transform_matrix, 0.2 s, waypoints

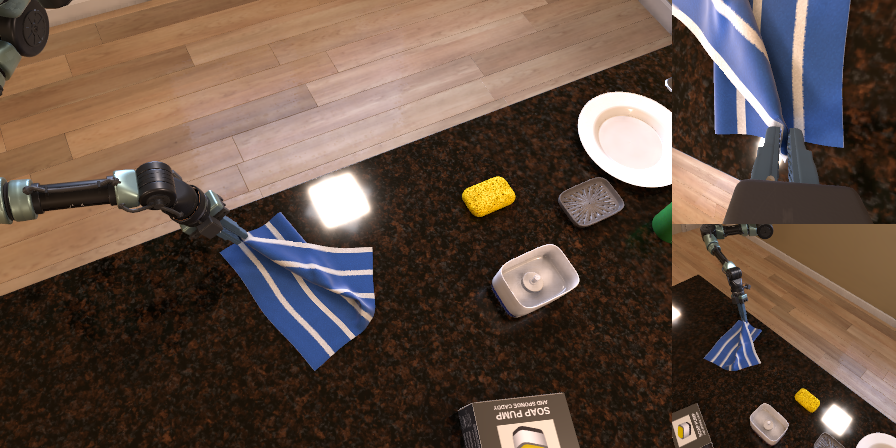R 477 -96 955, 40 21 -89, -56 -72 -42, 7. Camera 749 -486 1941, -9 44 -89, 94 33 7
matrix: 0.730 -0.555 0.398 0.477 -0.663 -0.718 0.215 -0.096 0.166 -0.420 -0.892 0.955; gripper: 0.007

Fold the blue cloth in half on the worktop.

matrix: 0.729 -0.560 0.393 0.470 -0.663 -0.721 0.202 -0.110 0.170 -0.408 -0.897 0.951; gripper: 0.005
